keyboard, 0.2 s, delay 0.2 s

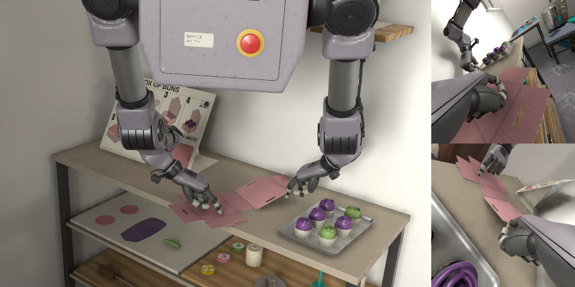R 317 746 1474, 6 99 13, -90 0 45, 0, tips 33 78 94, 26 107 122, 5 40 64, -11 38 58, -27 36 55. L -15 768 1402, 19 98 -2, -98 19 11, 0, tips 33 -78 95, 27 -112 121, 5 -40 63, -11 -38 58, -27 -36 55. Base. Camera 764, 2 36 93, 100 -4 0

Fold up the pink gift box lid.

R> a4 r14 s2 k4 j4 L> index 0 1 0
